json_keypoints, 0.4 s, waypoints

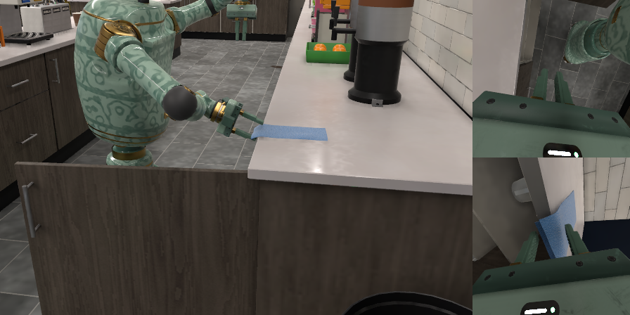R 500 -127 866, 93 -1 -37, 37 0 93, 50. L 386 256 1107, 1 -29 -96, -100 0 -1, 14. Camera 659 -1584 1366, -14 91 -38, 99 16 1
{"right": {"points": [388.2, -126.3, 910.0, 487.0, -127.0, 833.3, 512.7, -126.9, 898.7]}, "left": {"points": [385.4, 291.2, 1221.3, 369.1, 255.9, 1106.5, 403.4, 256.0, 1106.7]}}

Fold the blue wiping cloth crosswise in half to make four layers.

{"right": {"points": [392.6, -126.2, 927.1, 491.3, -126.7, 850.2, 517.1, -126.6, 915.5]}, "left": {"points": [385.6, 291.3, 1221.1, 369.3, 256.0, 1106.3, 403.6, 256.1, 1106.5]}}
